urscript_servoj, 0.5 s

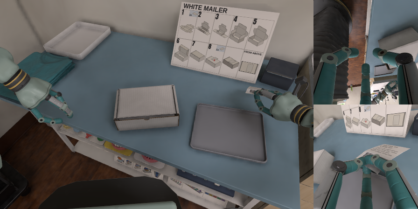R joints 57 95 -82 106 23 9 -159, 507 -489 984, 88 31 -36, -10 -62 -77, 0, tips 0 -6 145, 8 1 147, -4 5 146. L joints 88 53 -76 112 -104 100 34, 447 180 1030, -3 -39 -92, 100 8 -6, 32, tips 0 24 147, 21 -12 147, -20 -12 146. Torso joints 362. Base. Camera 41 -127 1511, 65 1 -76, -6 -100 -6
servoj([0.9988, 1.6507, -1.4367, 1.8425, 0.4048, 0.1496, -2.7707]) # right
rq_move(255) # right
set_thumb([0.000, -0.006, 0.145]) # right
set_index([0.008, 0.001, 0.147]) # right
set_middle([-0.004, 0.005, 0.146]) # right
servoj([1.5431, 0.9275, -1.3216, 1.9506, -1.8111, 1.7419, 0.5937]) # left
rq_move(198) # left
set_thumb([0.000, 0.024, 0.147]) # left
set_index([0.021, -0.012, 0.147]) # left
set_middle([-0.020, -0.012, 0.146]) # left
set_torso([0.362])
set_base([0.000, 0.000, 0.0000])

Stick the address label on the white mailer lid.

servoj([0.8536, 1.6233, -1.2681, 1.7842, 0.0527, 0.2938, -2.5245]) # right
rq_move(240) # right
set_thumb([0.000, 0.006, 0.138]) # right
set_index([-0.013, -0.008, 0.133]) # right
set_middle([0.012, -0.008, 0.134]) # right
rq_move(197) # left
set_index([0.021, -0.012, 0.146]) # left
set_middle([-0.021, -0.012, 0.147]) # left
